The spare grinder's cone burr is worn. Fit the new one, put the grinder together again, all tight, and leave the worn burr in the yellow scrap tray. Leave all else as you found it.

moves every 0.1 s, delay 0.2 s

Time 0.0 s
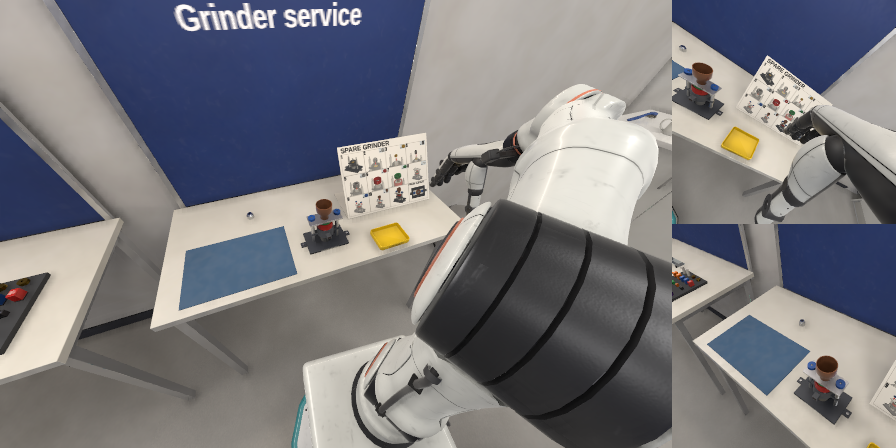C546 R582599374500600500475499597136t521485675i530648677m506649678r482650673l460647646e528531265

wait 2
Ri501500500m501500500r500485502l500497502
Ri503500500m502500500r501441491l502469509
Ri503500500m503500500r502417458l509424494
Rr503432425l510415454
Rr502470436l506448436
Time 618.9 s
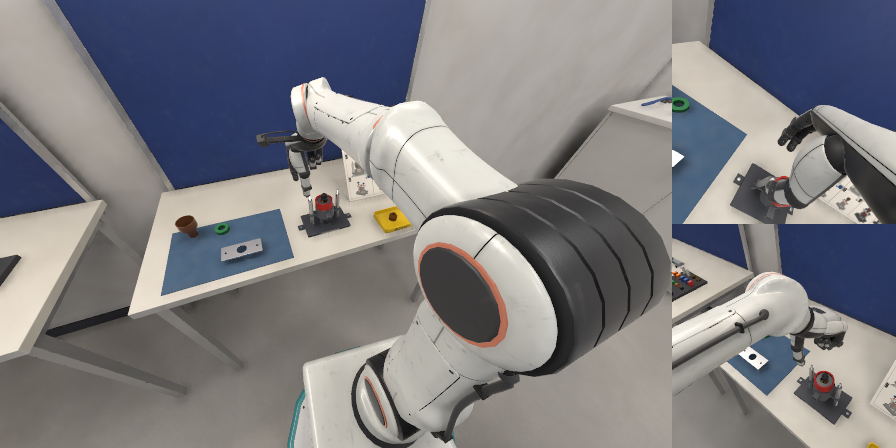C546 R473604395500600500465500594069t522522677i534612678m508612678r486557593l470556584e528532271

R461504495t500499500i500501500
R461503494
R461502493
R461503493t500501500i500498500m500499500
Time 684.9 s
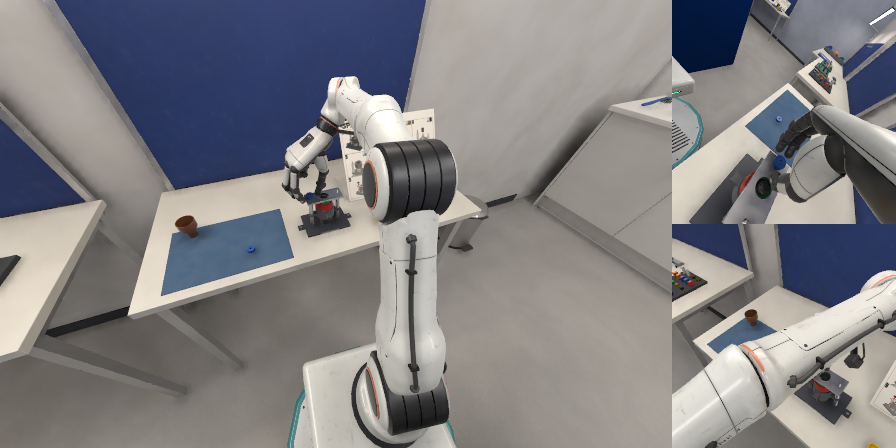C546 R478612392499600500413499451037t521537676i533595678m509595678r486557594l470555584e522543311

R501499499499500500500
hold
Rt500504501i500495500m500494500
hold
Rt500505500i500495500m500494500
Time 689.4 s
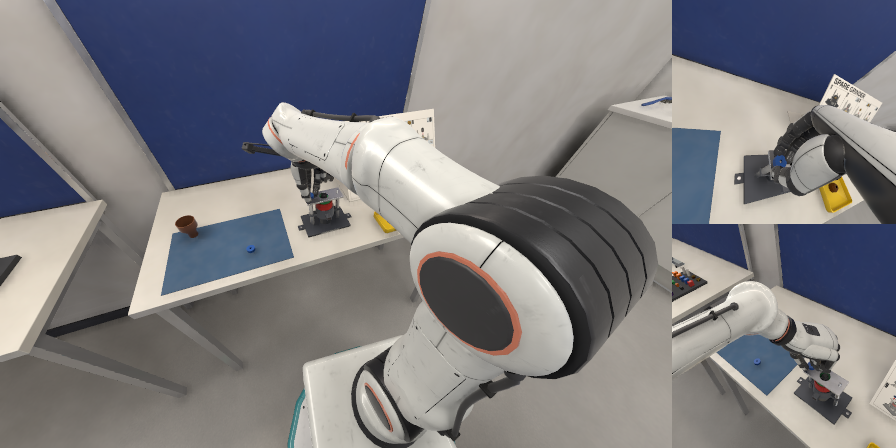C546 R478612392499600501522500598014t521548676i534584677m508583678r486561579l469559573e527532271

R500499500499527499500
R500499500499527499500i497486495
R500499501499526500500
R500499501499526500500
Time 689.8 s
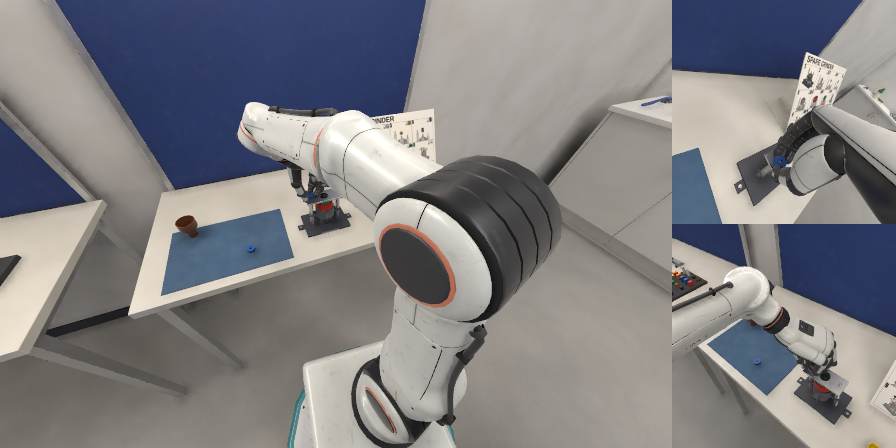C546 R478612392500600501563499578014t521548676i534584677m508583678r486561579l469559573e521533279

R500499500499527499500
R501499500499527499500
R501499500499527500500
R501499500499527500500
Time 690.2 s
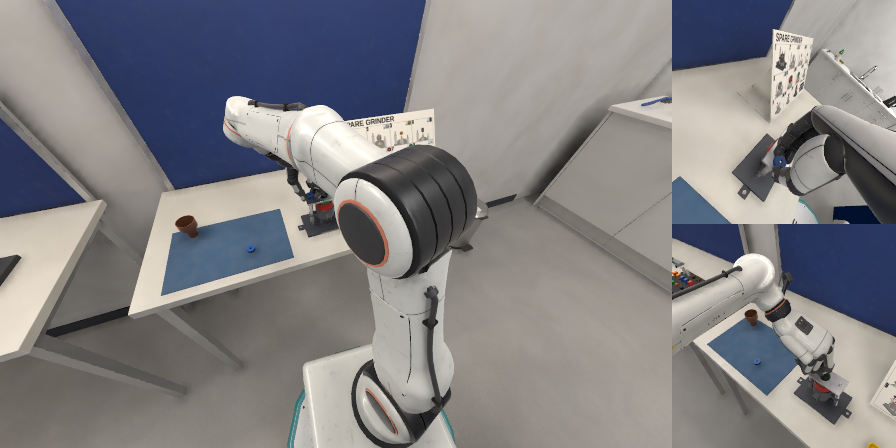C546 R478612392500600501588499547014t521548676i534584677m508582678r486561579l469559573e513536289

R501499500499527500500
R501499500500523500500
R501499500500518500500
R501499500499512500500
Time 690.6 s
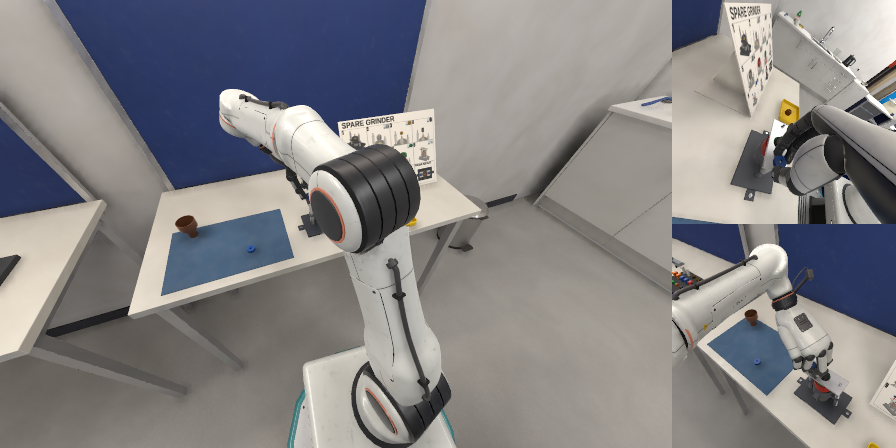C546 R478612392500600501599500514014t521548676i534584677m508582678r486561579l469559573e506542300

hold
hold
hold
Rt502514496i498493498m500494497
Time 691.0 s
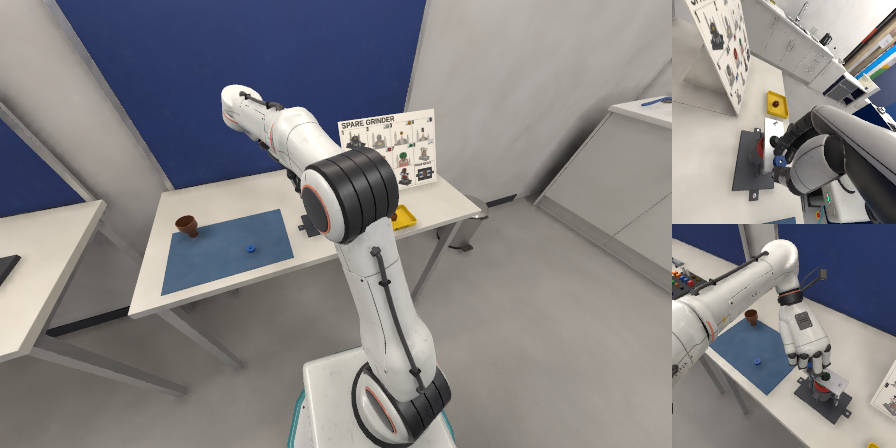C546 R478612392501600500600499490014t521548676i534584677m508582678r486561579l469559573e503545305

Rt500501500i500499500m500499500
Rt500499500i500501500m500501500
Rt500499500i500501500m500501500
Rt500499500i500502500m500502500
Rt500498500i500503500m500503500
Rt501492500i500510500m500511500r500497504l500499502
Rt501492500m501513499r500496505l501497508
Rt500495500i500505500m501508500r500498509l500499506
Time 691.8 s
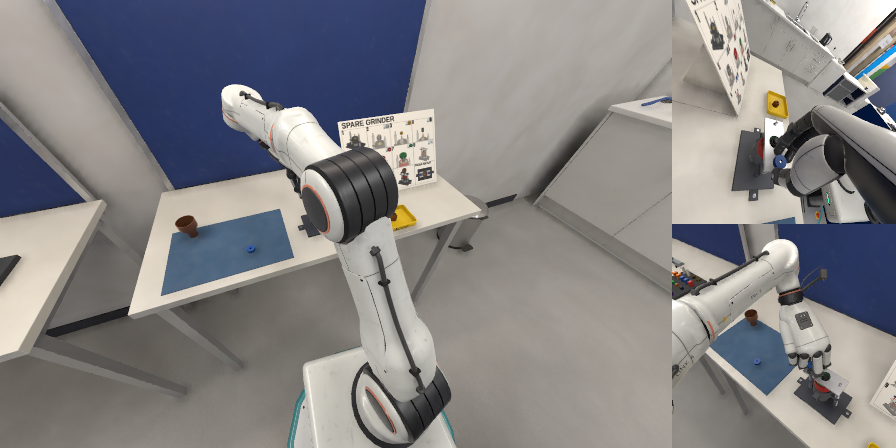C546 R478612393501600500600499490020t521545677i534587678m508586678r486561579l469559573e503545306

Rm501501500r500499505l500499503
Rl500500502
Rr500500503l501500502
R501499499500497500500r500500503l501500502
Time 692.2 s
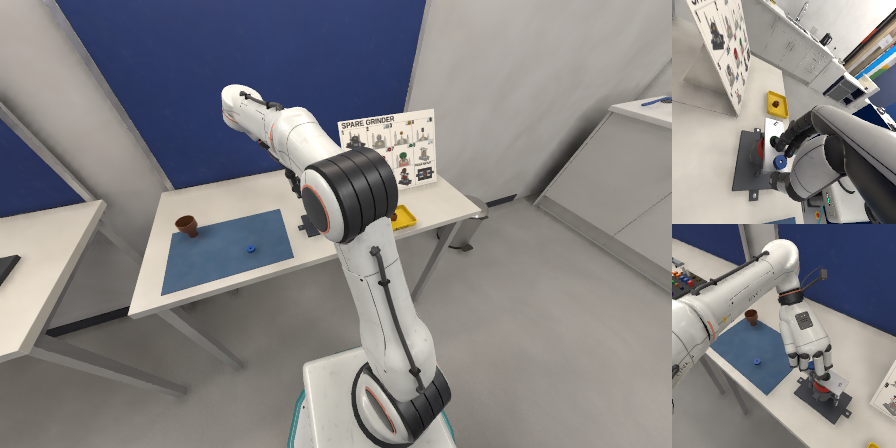C546 R478612393501600500600499490037t521537677i534596678m509597678r486558588l469557579e503545306

R501499499500492500500r500500503l501500502
R501499499501485500500r500500503l500500502
R501499499501478500500r500500503l500500502
R501498498500474500500l500499502
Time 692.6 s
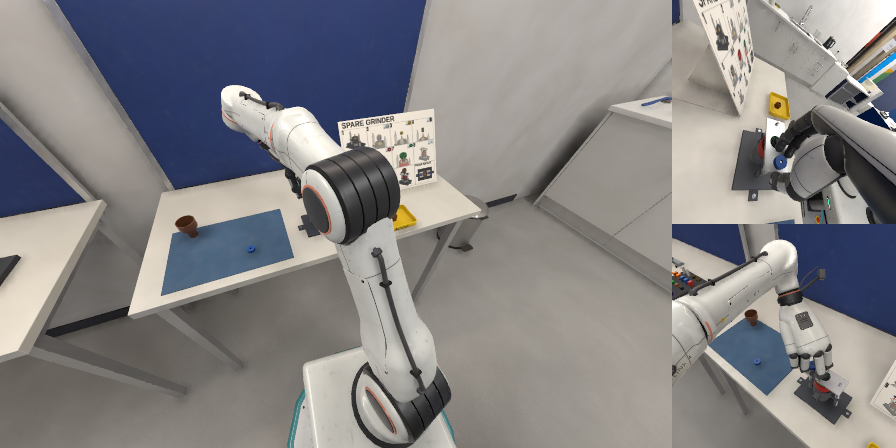C546 R478612392501600500600499496037t521537677i534595678m509595678r486557591l470557582e504544304

R501498499500474500500
R501498499501474501500l501499501
R501498499501474501500
R501498499501474501500
